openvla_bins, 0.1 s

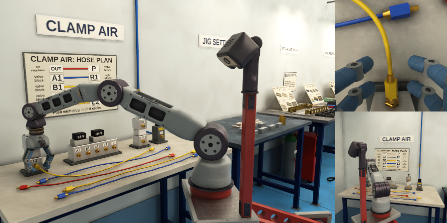R -573 246 1222, 0 99 15, -74 10 -67, 42, tips 19 -29 146, 18 29 146, -18 29 146, -18 -29 146. Base. Camera 474, -1 -99 -15

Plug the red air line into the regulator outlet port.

130 123 124 128 128 128 84 128 128 128 128 128 128 128 128 128 128 129 128 128 128 128
